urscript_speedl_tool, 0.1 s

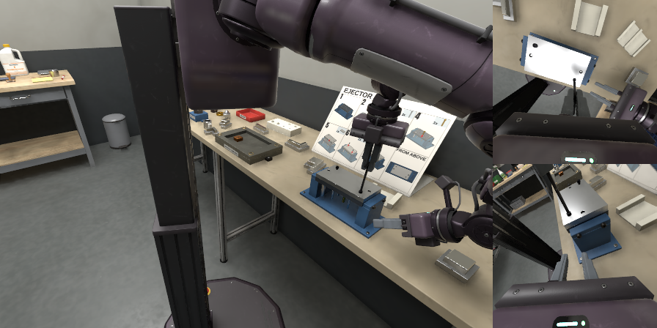R 344 443 484, -50 57 65, 86 28 42, 26. L 311 321 563, 0 100 -1, 76 0 -65, 5. Base. Camera 510, 0 49 87, 100 -1 0

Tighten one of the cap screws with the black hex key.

speedl(in_tool([0.000, 0.000, 0.000, 0.00, 0.00, 0.00]), a=5) # right
rq_move(196) # right
speedl(in_tool([-0.002, -0.002, 0.000, 0.05, 0.01, 1.80]), a=5) # left
rq_move(245) # left
set_base([0.000, 0.000, 0.00])
